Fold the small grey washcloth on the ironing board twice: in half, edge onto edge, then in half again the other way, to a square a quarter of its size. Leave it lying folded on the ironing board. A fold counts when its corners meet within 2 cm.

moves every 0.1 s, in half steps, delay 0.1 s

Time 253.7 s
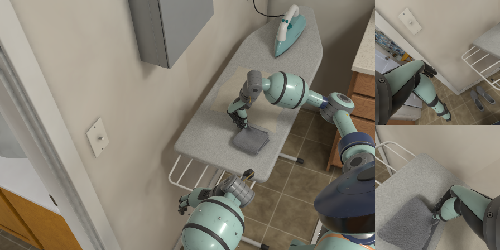C548 R524797512530594484417534543000t515541625i522553626m502549626r488547622e609773504 L486761401499600500589501454096t515512623i521394624m504394625r487393622e476713313

R509500505
hold
R504498500
hold
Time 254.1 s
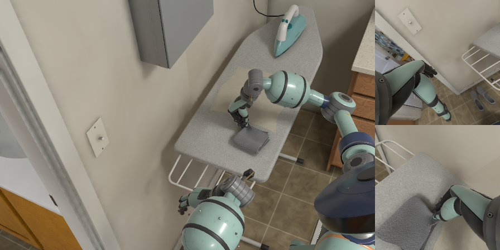C548 R525798514530594484417534543000t515541625i522553626m502549626r488547622e610772504 L486761401499600500589501454096t515512623i521394624m504394625r487393622e476713313

hold
Rt504535483
Rt503524489i498485494m502496497r500504500
Rt501501497i499503499m502510500r499514501
Rt500484499i499514500m502518500r499522502
Rt500481500i499516499m501514500r500519501
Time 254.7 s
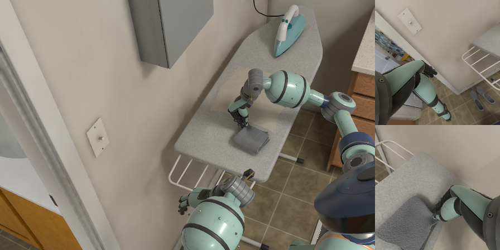C548 R525797514530594484417534543000t515541625i522554627m502550625r488549622e610772504 L486761401499600500589501454096t515512623i521394624m504394625r487393622e476713313

Rt500480500i499514498m502516500r501510499
Rt500491500i499509498m502511500r501503498
Rt500499500i499506498m502509499
hold
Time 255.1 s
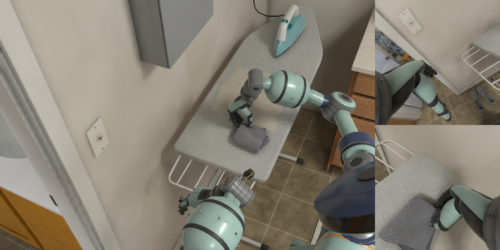C548 R525797514530594484416534543032t515523624i521571625m504569625r487569622e610772504 L486761401499600500589501454096t515512623i521394624m504394625r487393622e476713313

Rt500502500i499499499
Ri499497500m501501501
Ri498495500m501499501
Ri498494500
R500500500i498494500m500499501
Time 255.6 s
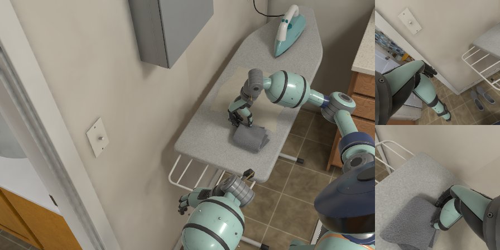C548 R525797514530594484416534543035t515524624i521575624m505573624r488570622e610772504 L486761401499600500589501454096t515512623i521394624m504394625r487393622e476713313

R498500501i499494500m500499502
R496498502
R497498503i499495500
R499498503i499495500
